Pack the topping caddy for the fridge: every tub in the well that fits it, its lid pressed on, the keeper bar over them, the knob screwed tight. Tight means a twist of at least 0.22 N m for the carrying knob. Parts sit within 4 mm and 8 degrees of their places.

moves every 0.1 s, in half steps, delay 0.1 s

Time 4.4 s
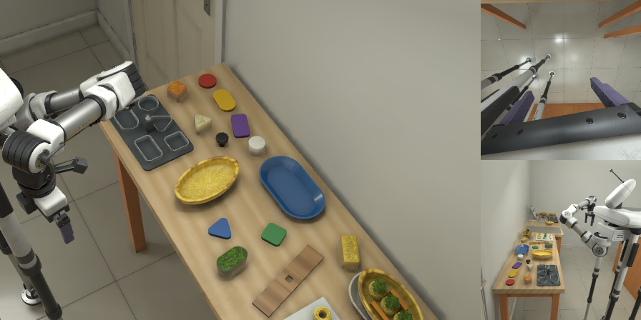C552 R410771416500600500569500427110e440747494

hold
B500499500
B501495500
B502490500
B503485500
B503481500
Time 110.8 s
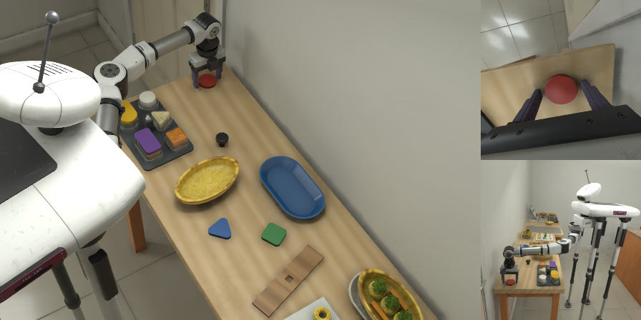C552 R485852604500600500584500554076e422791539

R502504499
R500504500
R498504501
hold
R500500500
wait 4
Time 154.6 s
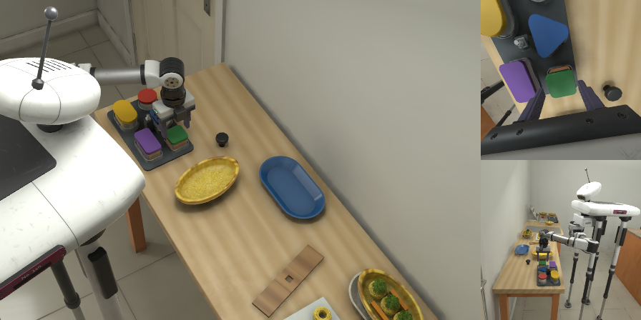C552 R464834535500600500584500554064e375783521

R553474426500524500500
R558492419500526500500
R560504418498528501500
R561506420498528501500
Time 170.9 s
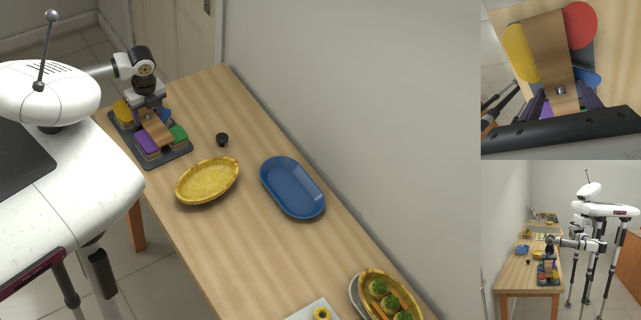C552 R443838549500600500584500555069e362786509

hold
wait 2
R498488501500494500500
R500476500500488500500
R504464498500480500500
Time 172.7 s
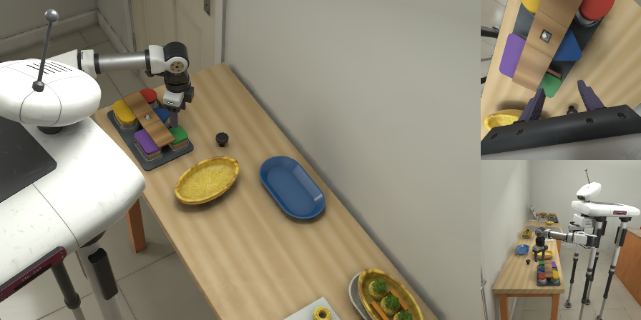C552 R467830544499600500521500598063e380773522

R550506493501462497496
R552504492499462498500
R553504489500464500495
R552502487500464500505
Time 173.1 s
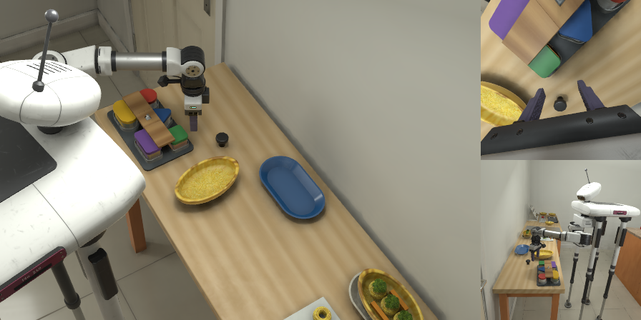C552 R479831542500600500492500600063e389771527

R550502488500462500500
R548508489500462500500
R548514489502464499500
R545522491502464499500
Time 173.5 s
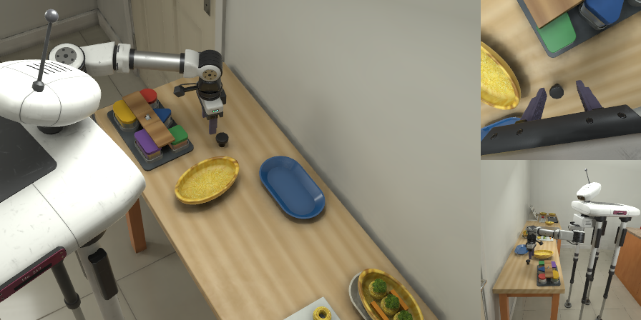C552 R490833540499600499464500593058e400769531

R538534495500464500500
R524548499499466498503
R514558502499472498500
R505548502500480500500
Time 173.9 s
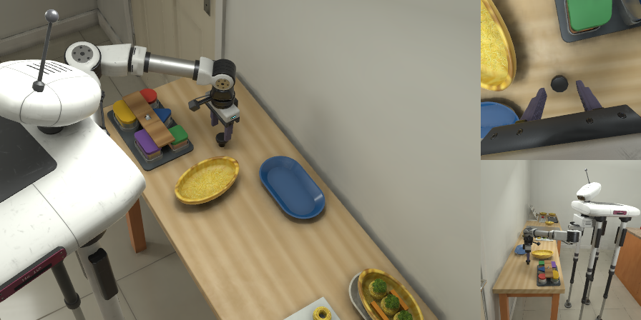C552 R498840538500600500441500580058e408770534

R502532499500488500496
R499516498
R499508498
R500504500
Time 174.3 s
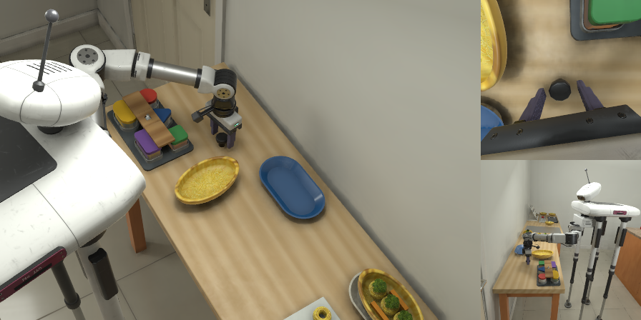C552 R498848538500600499433500574061e410773535

R500504500
hold
R499502498
hold
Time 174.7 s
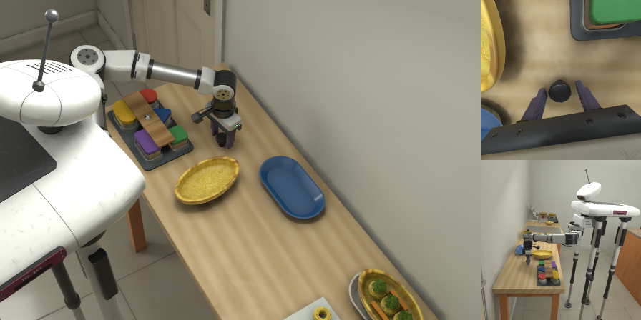C552 R498849538500600499433500574056e409774535

R500500500
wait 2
R500500500500500500488
R502500499500502500460
R502498499500502500460
R500498500500500500460
R500500500502500499460
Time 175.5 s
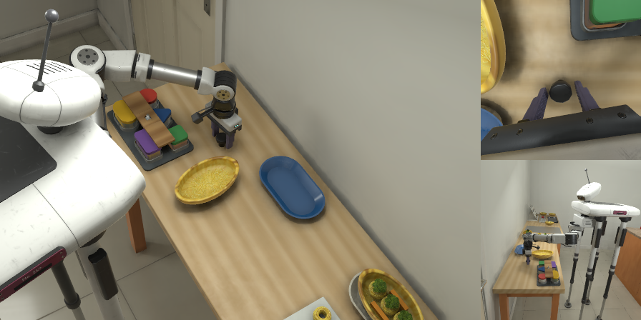C552 R499849538500600499433500575045e410774535

R500500500500500500490
R500500500500500500490
R500500500500500500490
hold
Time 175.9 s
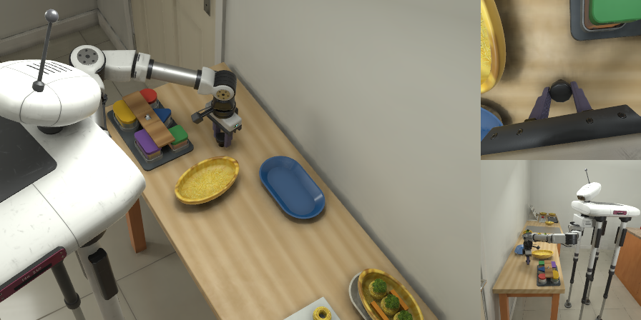C552 R499848538500600500433500575038e410774535

hold
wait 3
R500492500500494500500
R500482500500486500500
R498466501500474500500
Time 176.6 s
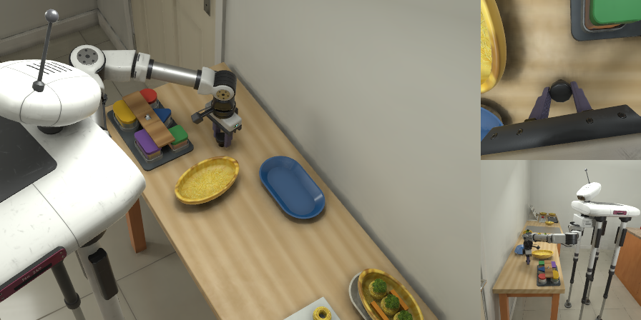C552 R499848538500600500432500573038e409773535

R498452501500466500500
R500446500500464500500
R502446499500462500500e501472493
R498448501500462500500
